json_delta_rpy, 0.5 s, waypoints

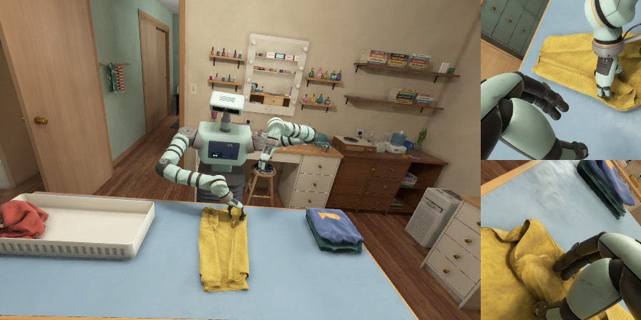R 518 73 821, 0 0 -100, 17 99 1, 38, tips 13 14 105, 18 64 105, 4 65 105. L 469 182 1073, -21 12 -97, -86 45 24, 39, tips 12 -13 105, 18 -66 106, 4 -65 105. Base. Camera 1373 -48 1514, -91 12 -41, 8 99 11

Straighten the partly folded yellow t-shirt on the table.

{"right": {"position": {"x": 0.5, "y": -0.5, "z": -0.7}, "grip": 0.31, "thumb": {"thumb_x": 0.3, "thumb_y": 10.5, "thumb_z": -1.3}, "index": {"index_x": 0.0, "index_y": -7.8, "index_z": -1.2}, "middle": {"middle_x": 0.0, "middle_y": -3.8, "middle_z": -1.2}}, "left": {"position": {"x": 0.1, "y": 0.1, "z": 0.0}, "thumb": {"thumb_x": 0.2, "thumb_y": 0.2, "thumb_z": 0.0}}, "base": {"forward": 0.2, "left": 0.0, "turn_left": 0.0}}
